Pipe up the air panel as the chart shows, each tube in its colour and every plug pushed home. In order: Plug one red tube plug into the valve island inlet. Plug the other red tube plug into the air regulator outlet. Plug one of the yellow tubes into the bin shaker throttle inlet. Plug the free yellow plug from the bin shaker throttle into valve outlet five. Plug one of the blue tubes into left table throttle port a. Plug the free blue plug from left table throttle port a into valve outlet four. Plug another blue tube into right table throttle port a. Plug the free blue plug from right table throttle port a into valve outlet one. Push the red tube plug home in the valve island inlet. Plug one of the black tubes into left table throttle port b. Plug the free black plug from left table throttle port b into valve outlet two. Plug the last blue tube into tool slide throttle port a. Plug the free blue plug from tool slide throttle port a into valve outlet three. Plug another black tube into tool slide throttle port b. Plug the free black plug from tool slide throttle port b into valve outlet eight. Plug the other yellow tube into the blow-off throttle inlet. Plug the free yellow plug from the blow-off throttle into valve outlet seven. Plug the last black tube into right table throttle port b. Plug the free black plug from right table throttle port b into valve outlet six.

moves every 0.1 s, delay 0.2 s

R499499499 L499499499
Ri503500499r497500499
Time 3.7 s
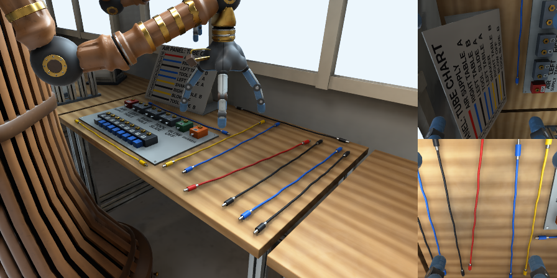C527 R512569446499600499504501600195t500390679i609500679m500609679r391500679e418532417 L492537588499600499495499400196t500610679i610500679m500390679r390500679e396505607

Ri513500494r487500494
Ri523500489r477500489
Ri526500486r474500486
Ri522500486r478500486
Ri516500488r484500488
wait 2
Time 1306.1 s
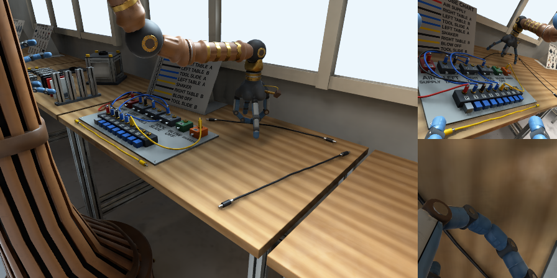C527 R547615524500600500400500496000t500493663i621500674m500508663r378500674e457527474 L337564544598498518504405468196t500610679i610500679m500391679r391500679e287495455

R500505493500503500500
R498507494500502500500
R497508494
R497508494500501499500
R497506494500501499500
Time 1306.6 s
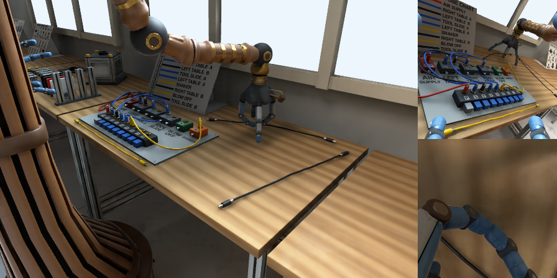C527 R550618521500600500400500506000t500493663i621500674m500508663r378500674e459526474 L337564543598498518504405468196t500610679i610500679m500391679r391500679e287495455

R497503494500501500500
R497500493
R496499490
R496499488
R496500487
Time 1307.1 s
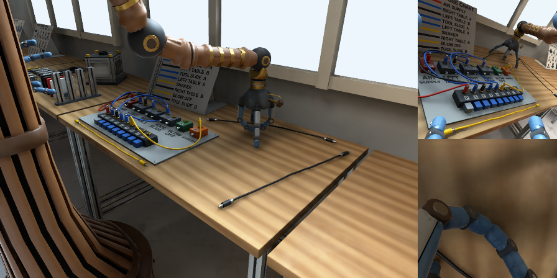C527 R549621518501600499400501508000t500493663i621500674m500508663r378500674e458527472 L337564543598498518504405468196t500610679i610500679m500391679r391500679e287495455

R497500487
R497500488
R496500489
R496499492
R496499495500501500500
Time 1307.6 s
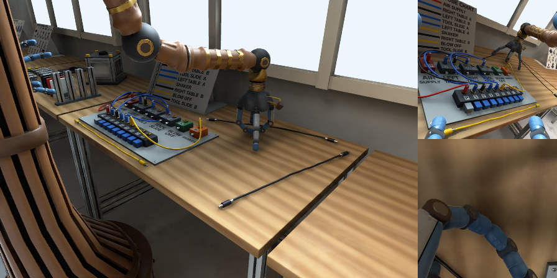C527 R547621511501600500400501508000t500493663i621500674m500508663r378500674e454529468 L337564543598498518504405468196t500610679i610500679m500391679r391500679e287495455

R495496498500502500500
R495491500500503500500
R496486502500503500500
R496483502500503500500
R497484502500503500500
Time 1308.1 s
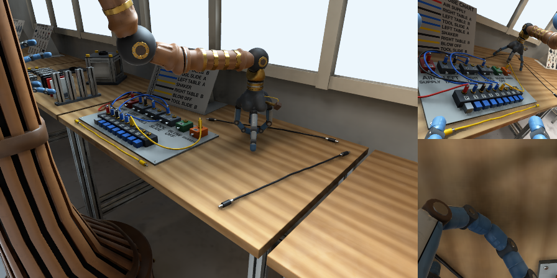C527 R545619509501600500401501511000t500493663i621500674m500508663r378500674e451531465 L337564543598498518504405468196t500610679i610500679m500391679r391500679e287495455

R497488502
hold
hold
hold
hold
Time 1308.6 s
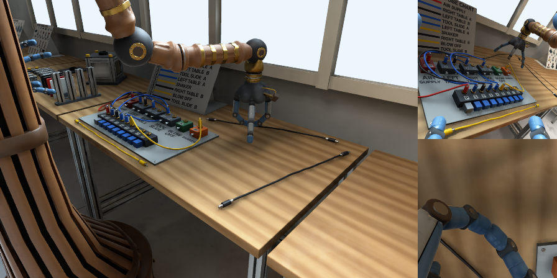C527 R544612510501600500401501514000t500493663i621500674m500508663r378500674e450531465 L337564543598498518504405468196t500610679i610500679m500391679r391500679e287495455

R500498503500504500500t500502498i503500499m500496497r498500499
R501498507500508500500t500497499i512500494m500501498r489500494
R502497510500512500500t500492499i516500490m500508499r484500490
R503497512500514500500t500490500i516500489m500510500r484500489
R503496513500515500500i514500489r485500488
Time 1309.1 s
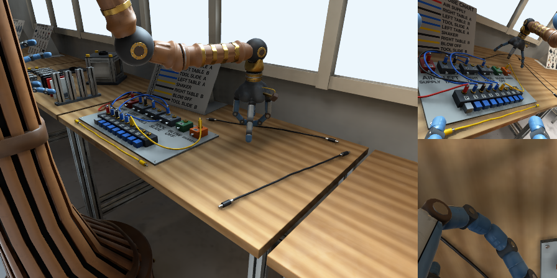C527 R544612512501600500402501520000t500492663i625500673m500508663r376500673e451531466 L337564543598498518504405468196t500610679i610500679m500391679r391500679e287495455

R502497512500516500500i511500491r489500492
R502497512500516500500e503495513
R502498512500515500500
R501499512500515500500
R501498511500515500500
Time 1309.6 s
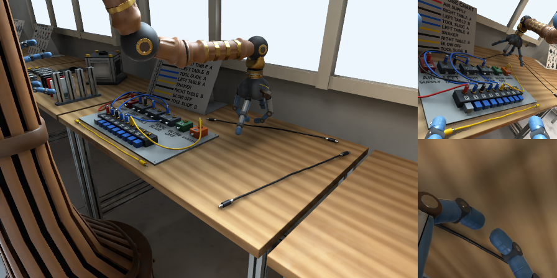C527 R546611518500600499412501548016t500482663i645500658m500518663r354500658e453529472 L337564543598498518504405468196t500610679i610500679m500391679r391500679e287495455

R501498510500515500500
R501499509500515499500
R501499509500515499500
R500499508500515500500
R500498508500515500500
